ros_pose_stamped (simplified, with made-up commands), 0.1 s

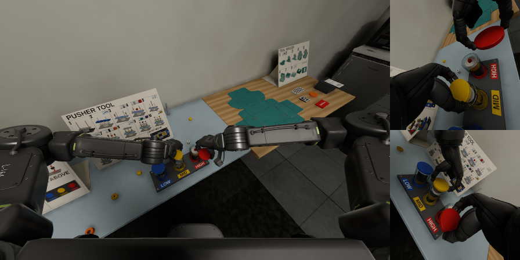R 416 -44 153, 0 0 -100, 64 77 0, 52, tips 12 6 104, 19 71 105, 5 71 105, -9 36 47, -18 35 43. L 424 83 126, 0 0 -100, -94 34 0, 52, tips 14 -5 105, 20 -69 105, 5 -70 105, -8 -36 47, -18 -35 42. Base. Head 0 50. Camera 132 0 652, 64 0 -77, 0 -100 0
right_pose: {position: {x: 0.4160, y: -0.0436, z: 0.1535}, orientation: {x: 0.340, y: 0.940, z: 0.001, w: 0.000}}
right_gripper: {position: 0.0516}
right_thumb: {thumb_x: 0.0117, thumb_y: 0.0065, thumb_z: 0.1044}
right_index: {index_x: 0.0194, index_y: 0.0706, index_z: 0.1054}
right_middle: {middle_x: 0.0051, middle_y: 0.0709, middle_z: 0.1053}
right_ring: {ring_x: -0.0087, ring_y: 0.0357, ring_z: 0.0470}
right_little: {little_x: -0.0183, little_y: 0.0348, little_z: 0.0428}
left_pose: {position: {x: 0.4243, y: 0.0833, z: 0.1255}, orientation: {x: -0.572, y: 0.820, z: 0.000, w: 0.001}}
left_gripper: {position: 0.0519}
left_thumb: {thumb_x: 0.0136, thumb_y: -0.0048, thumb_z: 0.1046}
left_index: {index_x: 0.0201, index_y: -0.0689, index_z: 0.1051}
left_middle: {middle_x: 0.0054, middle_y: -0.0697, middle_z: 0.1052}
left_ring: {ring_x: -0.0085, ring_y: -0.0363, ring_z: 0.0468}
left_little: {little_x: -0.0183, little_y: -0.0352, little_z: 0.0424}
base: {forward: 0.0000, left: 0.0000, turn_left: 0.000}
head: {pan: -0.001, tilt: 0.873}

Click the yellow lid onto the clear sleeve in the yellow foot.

right_pose: {position: {x: 0.4156, y: -0.0432, z: 0.1536}, orientation: {x: 0.340, y: 0.940, z: 0.001, w: 0.001}}
right_gripper: {position: 0.0370}
right_thumb: {thumb_x: 0.0125, thumb_y: 0.0236, thumb_z: 0.1027}
right_index: {index_x: 0.0181, index_y: 0.0618, index_z: 0.1046}
right_middle: {middle_x: 0.0049, middle_y: 0.0622, middle_z: 0.1040}
right_ring: {ring_x: -0.0090, ring_y: 0.0352, ring_z: 0.0468}
right_little: {little_x: -0.0179, little_y: 0.0349, little_z: 0.0427}
left_pose: {position: {x: 0.4235, y: 0.0803, z: 0.1238}, orientation: {x: -0.572, y: 0.820, z: -0.001, w: 0.001}}
left_gripper: {position: 0.0372}
left_thumb: {thumb_x: 0.0144, thumb_y: -0.0199, thumb_z: 0.1036}
left_index: {index_x: 0.0191, index_y: -0.0605, index_z: 0.1043}
left_middle: {middle_x: 0.0055, middle_y: -0.0624, middle_z: 0.1041}
left_ring: {ring_x: -0.0087, ring_y: -0.0357, ring_z: 0.0464}
left_little: {little_x: -0.0180, little_y: -0.0352, little_z: 0.0423}
base: {forward: -0.0001, left: 0.0001, turn_left: 0.000}
